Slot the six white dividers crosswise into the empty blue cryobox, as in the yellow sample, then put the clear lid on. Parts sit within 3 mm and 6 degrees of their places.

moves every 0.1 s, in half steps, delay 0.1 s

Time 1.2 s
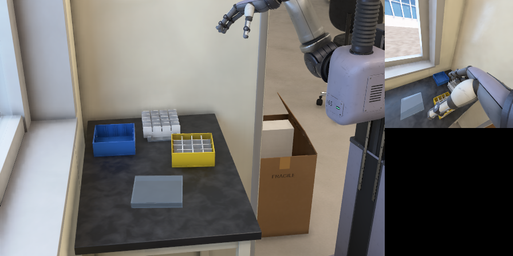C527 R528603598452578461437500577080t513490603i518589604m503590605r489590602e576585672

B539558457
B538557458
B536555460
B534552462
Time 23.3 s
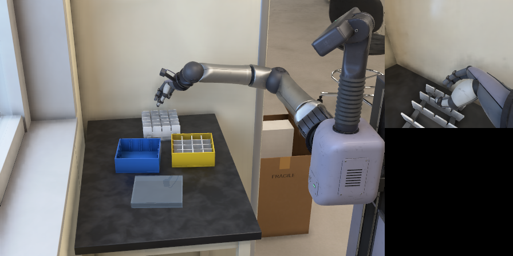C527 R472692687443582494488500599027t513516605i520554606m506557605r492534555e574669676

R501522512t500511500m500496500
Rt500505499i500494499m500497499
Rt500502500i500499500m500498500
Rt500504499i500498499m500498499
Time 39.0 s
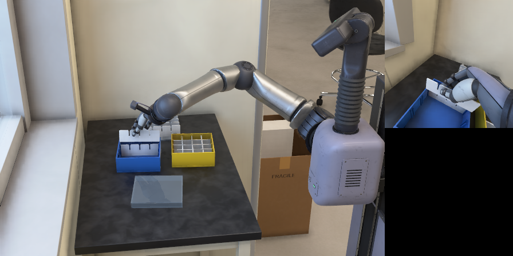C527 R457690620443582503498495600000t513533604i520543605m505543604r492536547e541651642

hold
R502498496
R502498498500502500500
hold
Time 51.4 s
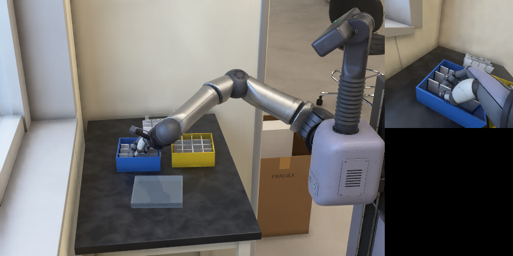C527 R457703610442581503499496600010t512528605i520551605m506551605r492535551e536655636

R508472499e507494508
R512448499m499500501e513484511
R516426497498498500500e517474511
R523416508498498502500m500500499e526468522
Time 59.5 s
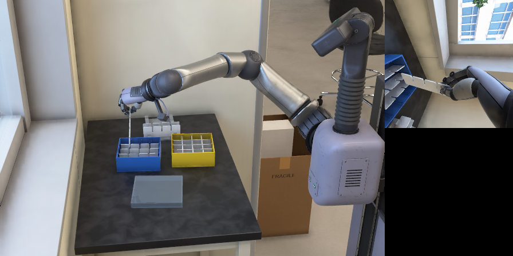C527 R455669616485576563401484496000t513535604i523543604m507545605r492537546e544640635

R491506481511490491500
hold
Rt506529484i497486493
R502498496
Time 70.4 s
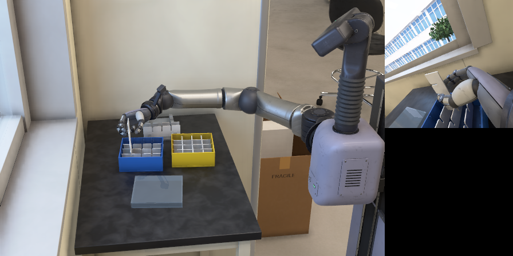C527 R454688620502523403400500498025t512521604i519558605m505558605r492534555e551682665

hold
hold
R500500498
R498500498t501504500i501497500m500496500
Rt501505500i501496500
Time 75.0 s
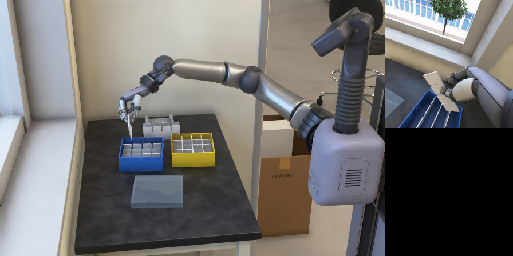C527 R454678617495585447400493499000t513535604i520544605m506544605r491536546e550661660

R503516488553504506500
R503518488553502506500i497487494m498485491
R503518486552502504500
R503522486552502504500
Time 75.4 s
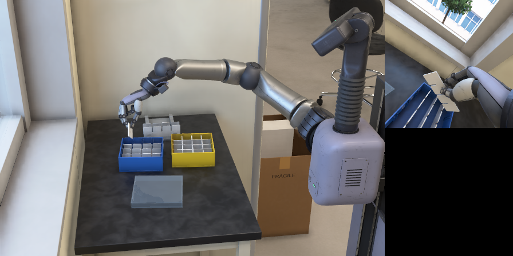C527 R455681616492596473400491498000t513535604i520544605m506544605r491536546e549657657

R503526486552502504500
R503528488550502504500
R501530488548502505500e486486473
R501526490538502503500
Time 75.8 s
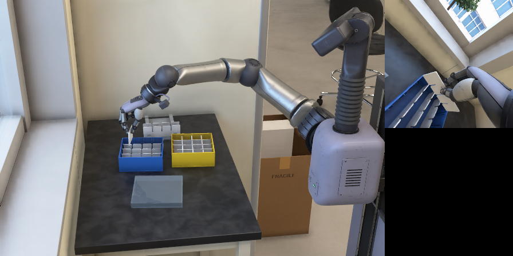C527 R455685615489599501401489496000t513535604i521544605m505544605r491536546e548652653

R501520492528502504500
hold
R502504496508500501500
hold
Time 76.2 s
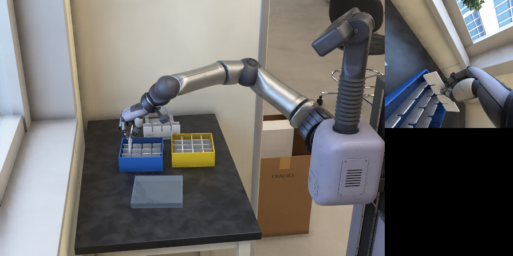C527 R455689615487597519401488496000t513535604i521544605m505544605r491536546e546651650

R502498498502500500500
hold
hold
R502500498502500498500
R502502496504498498500
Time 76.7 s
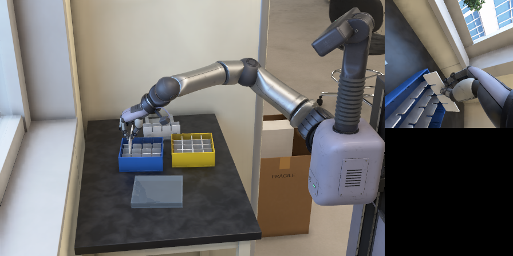C527 R455689615487597520401488495000t513535604i521544605m505544605r491536546e546651650

R502504496506498496500
R502504498
R502512498
R502520498
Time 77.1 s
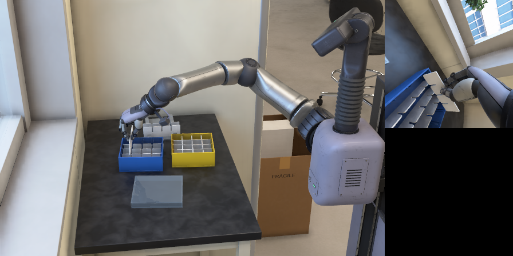C527 R455690614489597522401490494000t513535604i521544605m505544605r491536546e545651649

R502530498
R502534498
R502540498
R502544498
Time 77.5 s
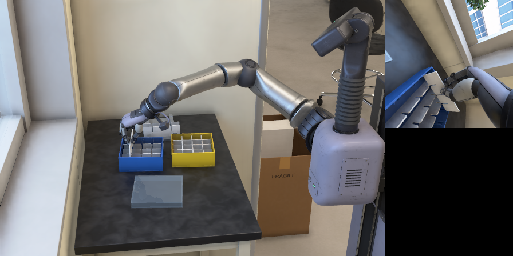C527 R455694614489597523401490494000t513535604i521544605m505544605r491536546e545652649

R502542500
R502538498
R502526498
hold
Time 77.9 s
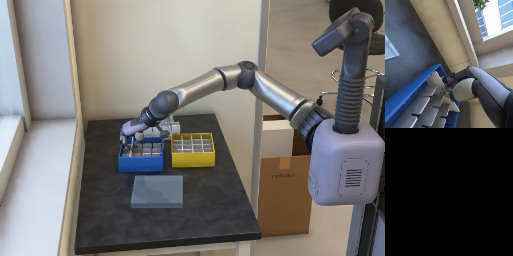C527 R455701614489597523401490494000t513535604i521544605m505544605r491536546e544654649

hold
hold
hold
hold
Rt503521490i496489495m499489494
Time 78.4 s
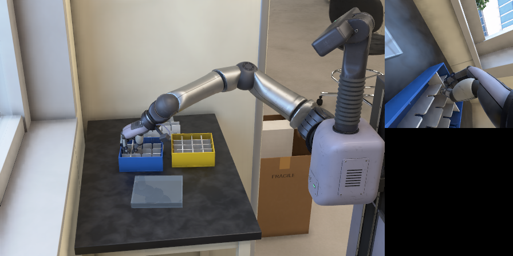C527 R455703614489597523401490494000t513535604i521544605m505544605r491536546e544654649

Rt501507497i499496498m500496498
Rt500499500i500501500m500501500
Rt499498500i500502500m498502500
Rt499497500i500504500m498503500
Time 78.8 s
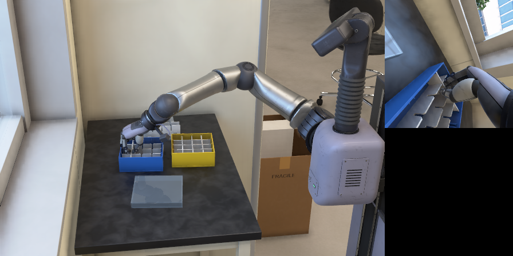C527 R455703614489597523401490494000t514533604i521545605m506545605r491536546e544654649

Rt499497500i500504500m499504500
Ri501504500
Rt500499500
R502496498i501503500
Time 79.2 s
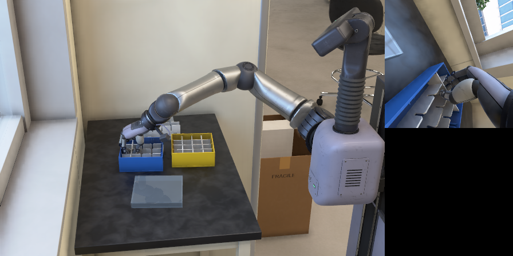C527 R455703614489597523401490494006t513530604i522549605m505549605r491536546e544654649

R502478498502500500500e500500500
R502454496
R502426494
R506408494500500500500t500499500i499500500m500501500r500499503
R514408505494508504500r500499504
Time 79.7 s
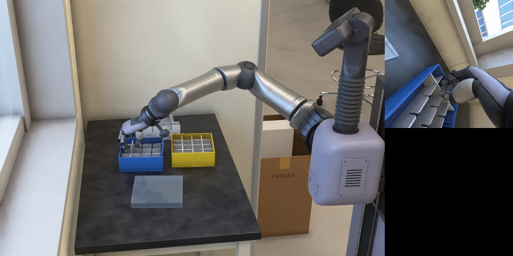C527 R455697614489597523401490494007t513530604i522551605m505549605r491536546e544653649

R525422518487518509500t500498500i498499500r501499504
R533450536479528514500r501499505
R539476547475534518500r500499505e544508555
R540494553473538520500r500499504e546520561
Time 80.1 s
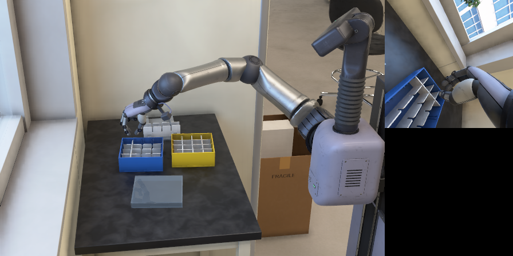C527 R457685616487597519401487502009t513528604i520550605m505550605r492535551e548649651

R542504555473540520500
R542506553473540520500r500500501
R542506555473540520500
R542508555471540520500
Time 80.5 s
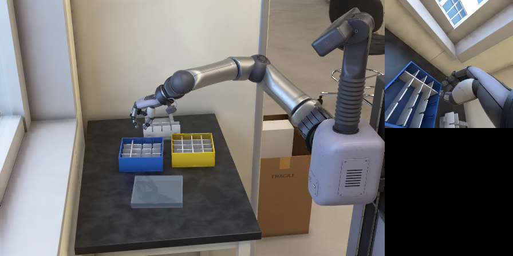C527 R463685625480598508406478525009t513528604i520550605m505550605r492534555e556652660

R542508555471540520500
R544508555471540518500
R544508553473538518500
R544508553473538518500
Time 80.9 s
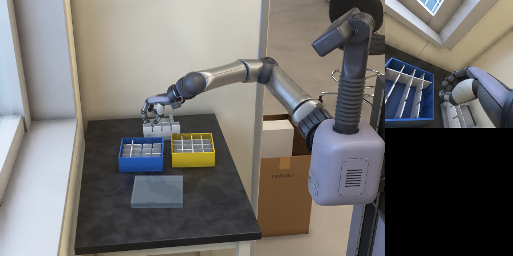C527 R469686633470595498416474548009t513528604i520550605m505550605r491534555e564657668

R542508553473540520500
R542508553471540520500
R542510555471540520500
R542510553471540520500
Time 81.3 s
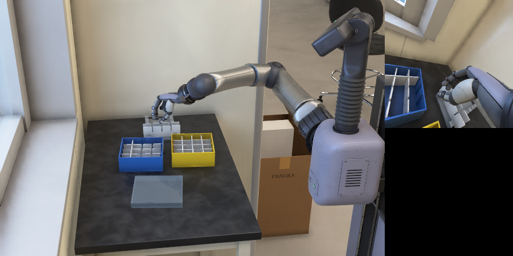C527 R476687642459591492432475569009t513528604i520550605m505550605r491534555e571664674

R542510553473540520500
R542510553473540518500
R542510553473540518500
R542514553473540520500
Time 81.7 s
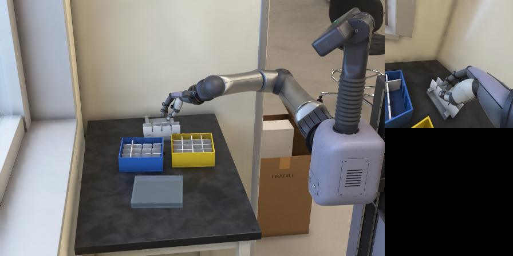C527 R482689651447584488451481585009t513528604i520550605m505550605r491534555e578671678

R542520553473540520500
R542530551473538520500
R539538547475536518500
R533538540479530516500
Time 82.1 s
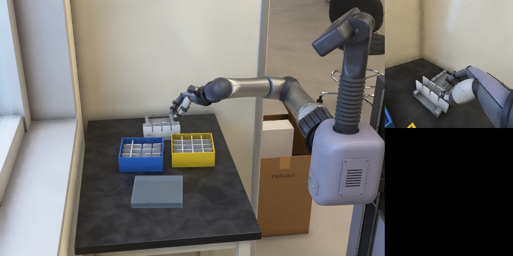C527 R488691659436576489472490595009t513528604i520550605m505550605r491534555e585680680

R524532528483524511500
R515520517
hold
hold
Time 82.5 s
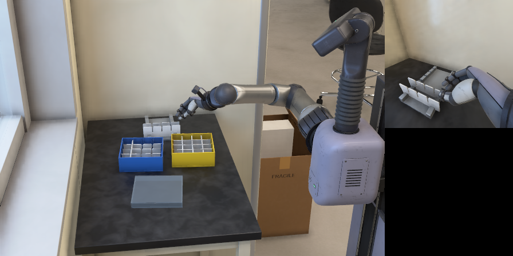C527 R492696665429570491486499599009t513528604i520550605m505550605r491534555e590686681

R500500500500502500500
hold
hold
R494510498
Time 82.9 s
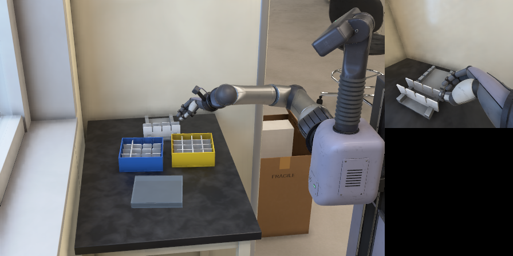C527 R492697665429570491487500599009t513528604i520550605m505550605r491534555e591686681

R488522499
R484530499500498500500
R484530497
R484526497
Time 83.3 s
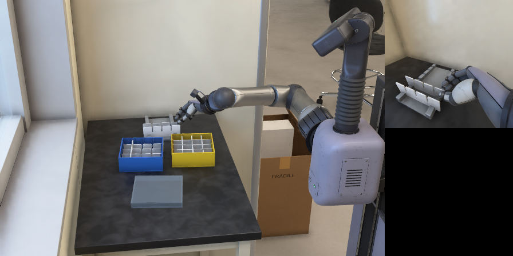C527 R491700666429570491487500599009t513528604i520550605m505550605r491534555e590686681

R486522497
R490514497
hold
hold
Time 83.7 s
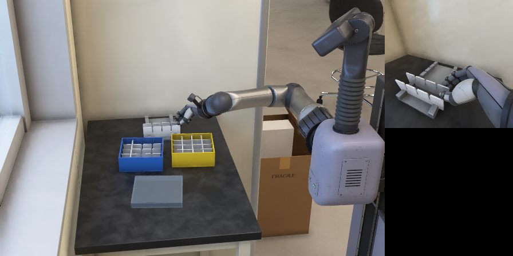C527 R488704665429570491487500599009t513528604i520550605m505550605r491534555e589685680

R500500498t500503501i500497501m500496500
Rm500495500
Rt500504500i500495500m500495500
Rt500506500i500493500m500495500
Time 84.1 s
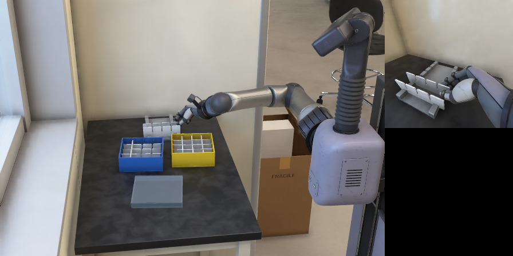C527 R488704665429570491487500599004t513530605i520548606m505547605r491534555e589685680

Rt500506500m500496500
Rt500503500m500499500
Rt501512495i498495497m500495496r500500499
Rt502523488i497490494m499490493r500500497
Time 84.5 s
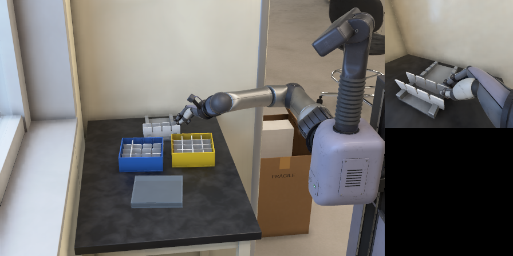C527 R488704665429569491487500599000t513532606i521544606m505544606r491534555e589685680

Rt504530483i496486493m499486491
Ri496486493
Rt504527485i496485493r500500498
Ri498484492r500500498
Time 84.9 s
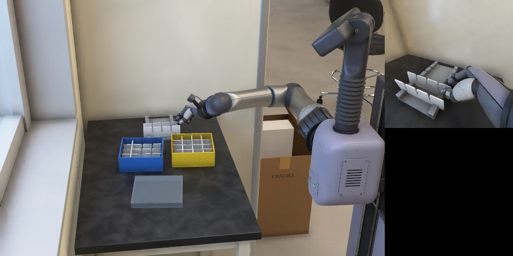C527 R488704665429570491487500599000t513535604i519545605m504544605r492534552e589685680

Rr500500498
hold
Rr500500498
R500500498
